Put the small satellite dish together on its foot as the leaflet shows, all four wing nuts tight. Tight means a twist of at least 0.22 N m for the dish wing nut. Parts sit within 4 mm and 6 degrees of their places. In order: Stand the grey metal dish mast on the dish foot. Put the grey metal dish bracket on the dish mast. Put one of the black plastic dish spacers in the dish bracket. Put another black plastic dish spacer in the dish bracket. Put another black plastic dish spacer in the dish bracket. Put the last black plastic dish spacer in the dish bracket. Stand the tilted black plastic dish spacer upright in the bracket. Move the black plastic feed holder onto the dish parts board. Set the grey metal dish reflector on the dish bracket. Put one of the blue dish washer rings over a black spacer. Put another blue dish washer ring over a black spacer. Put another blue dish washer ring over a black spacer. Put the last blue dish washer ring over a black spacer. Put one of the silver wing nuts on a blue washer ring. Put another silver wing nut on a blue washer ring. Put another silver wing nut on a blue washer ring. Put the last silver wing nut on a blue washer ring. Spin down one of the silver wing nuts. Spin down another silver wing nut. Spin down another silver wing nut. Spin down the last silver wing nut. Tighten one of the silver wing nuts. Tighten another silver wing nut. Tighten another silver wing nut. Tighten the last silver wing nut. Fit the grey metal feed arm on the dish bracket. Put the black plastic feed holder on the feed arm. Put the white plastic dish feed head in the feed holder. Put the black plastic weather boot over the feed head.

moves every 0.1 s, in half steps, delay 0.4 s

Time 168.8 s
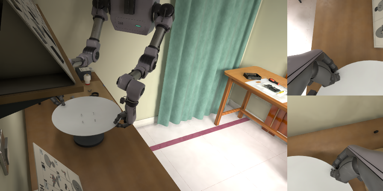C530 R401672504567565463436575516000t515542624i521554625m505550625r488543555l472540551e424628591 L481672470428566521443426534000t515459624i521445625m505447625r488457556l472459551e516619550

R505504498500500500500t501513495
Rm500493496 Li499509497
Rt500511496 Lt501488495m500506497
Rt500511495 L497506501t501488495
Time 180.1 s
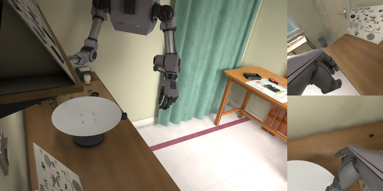C530 R396667507567564463436575515071t515488623i526605625m505544574r489540566l473538560e420629593 L539645483479598508483488598023t515472624i522434625m505434625r489460566l473462560e558635571

L514492503
L503498499500502500500
hold
L500502500
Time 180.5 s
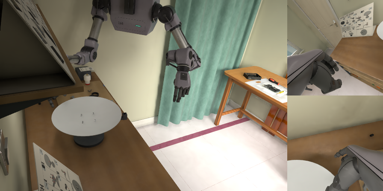C530 R396667507567564463436575515071t515488623i526605625m505544574r489540566l473538560e420629593 L555637488500600500510500599023t515472624i522434625m505434625r489460566l473462560e594620579

B498501497
B494503488
B487507475
B479511462
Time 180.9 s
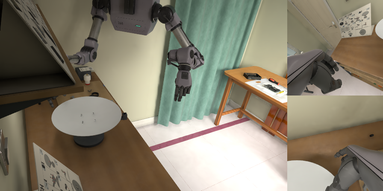C530 R396667507567564463436575515071t515488623i526605625m505544574r489540566l473538560e420629593 L556637488500600500511500599023t515472624i522434625m505434625r489460566l473462560e595619579

B473514451
B468517442
B464520433
B461521428
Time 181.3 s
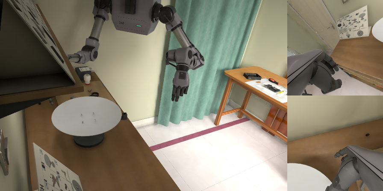C530 R392667514565565459437575519071t515488623i526605625m505544574r489540566l473538560e421629598 L551637487500600500516500599023t515472624i522434625m505434625r489460566l473462560e595619578

B459523423
B460523424
B461523426
B462521429
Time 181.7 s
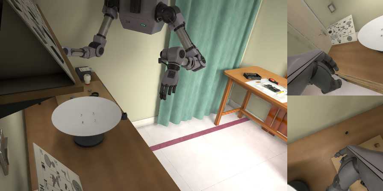C530 R385667545556564448441575530071t515488623i526605625m505544574r489540566l473538560e427629620 L537637490500600500534500594023t515472624i522434625m505434625r489460566l473462560e596619571

B466518437
B470516444
B476513455
B482510467
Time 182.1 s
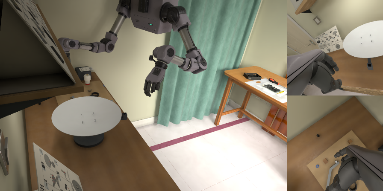C530 R385667585543564437450575542071t515488623i526605625m505544574r489540566l473538560e442629648 L519637496500600500554500584023t515472624i522434625m505434625r489460566l473462560e595620562

B489506480
B496502492
hold
hold
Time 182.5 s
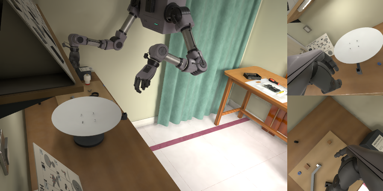C530 R389667611533564431457575550071t515488623i526605625m505544574r489540566l473538560e457629666 L508637503500600500567500574023t515472624i522434625m505434625r489460566l473462560e593619555

hold
hold
hold
R511506506498490516500t501501501i500498501
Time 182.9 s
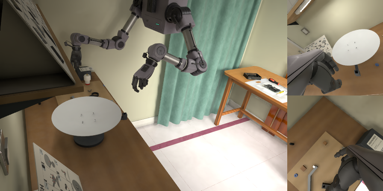C530 R390667615531564430458575551071t515488623i526605625m505544574r489540566l473538560e461629669 L506637504500600500569500573023t515472624i522434625m505434625r489460566l473462560e593619553

R524514511495478537500t500503501i499493502
R538520519492468548500t500509502i499488503m500500498r500501498l500500498
R542520520491462559500t500502501i500497500m500499500r500501500l500499500
R543522522491460563500t500503500i500503498m500500501
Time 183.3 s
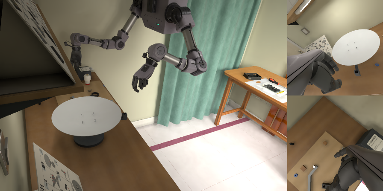C530 R390667615531565430456575550071t515488623i526605625m505544574r489540566l473538560e461629669 L506637504500600500569500573023t515472624i522434625m505434625r489460566l473462560e593619553

R545524521494460562500t500503500i501505498m500500501r500499501l500500501
R545522523496460562500t500504500i500500498
R543520522498458561500t500505500i500497498
R545522523501458560500t500507499i500497498
